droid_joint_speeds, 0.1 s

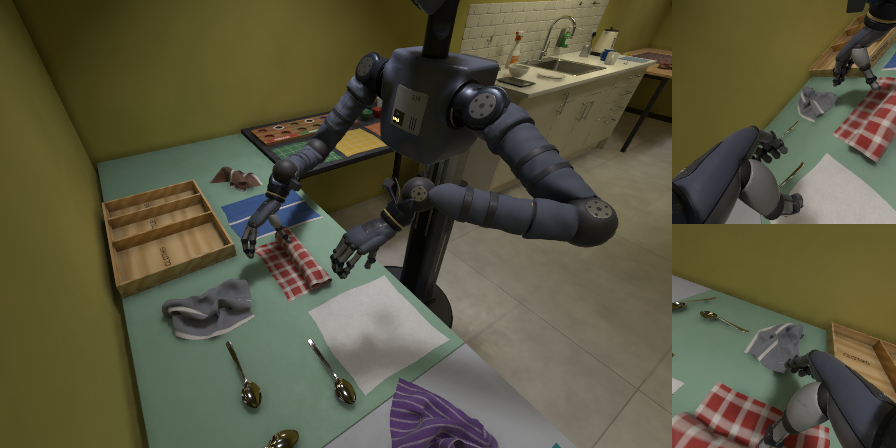R joints 32 16 -43 93 20 -66 54, 585 -11 95, 1 38 -93, 100 -1 1, 96, tips 15 -12 122, 21 106 124, 4 106 125, -13 107 122, -28 105 102. L joints 33 70 -48 130 36 -58 46, 481 252 187, 17 0 -99, -95 27 -16, 60, tips 15 -10 124, 21 -84 126, 4 -84 125, -12 -84 121, -27 -87 109. Torso joints 760. Base. Camera 821 683 732, -44 -66 -61, -84 55 2

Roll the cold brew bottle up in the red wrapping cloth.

[-0.03, 0.00, 0.02, 0.02, -0.07, -0.03, 0.08, 0.00, 0.000, 0.000, 0.000, 0.000, 0.000, 0.000, 0.000, 0.000, 0.000, 0.000, 0.000, 0.000, 0.000, 0.000, 0.000, -0.02, 0.09, 0.02, 0.04, 0.04, 0.05, 0.01, 0.38, 0.000, 0.000, 0.000, 0.000, 0.000, 0.000, 0.000, 0.000, 0.000, 0.000, 0.000, 0.000, 0.000, 0.000, 0.000, 0.000, 0.000, 0.000, 0.05]
